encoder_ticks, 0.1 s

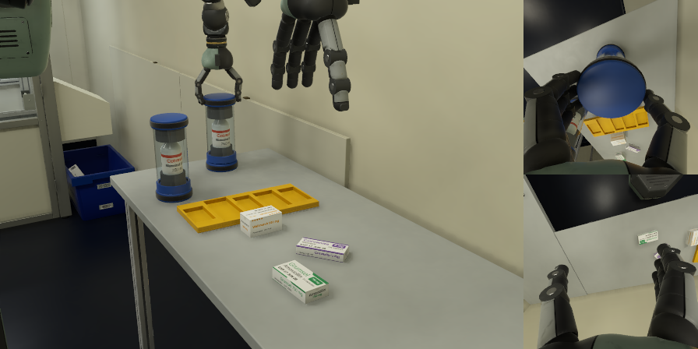R joints -15 123 13 102 -78 30 23, 442 -506 433, 0 0 -100, 0 100 0, 126, tips 0 -75 145, 23 74 147, 0 74 147, -23 74 147. L joints 114 45 -148 80 -52 23 -70, 574 444 222, 0 -1 -100, 97 -26 0, 93, tips 0 57 145, 23 -50 147, 0 -54 146, -23 -48 147. Torso joints 936. Base. Camera 133 -1168 574, 31 89 -34, 94 -34 -1
1878,3444,2191,3207,1161,2386,2310,126,0,-75,145,23,74,147,0,74,147,-23,74,147,3348,2562,366,2963,1456,2312,1248,93,0,57,145,23,-50,147,0,-54,146,-23,-48,147,936,0,0,2048

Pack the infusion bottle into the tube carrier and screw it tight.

1877,3445,2192,3206,1161,2387,2310,126,0,-75,145,23,74,147,0,74,147,-23,74,147,3345,2561,361,2964,1461,2312,994,79,0,24,143,23,-32,146,0,-33,146,-23,-32,146,936,0,0,2048
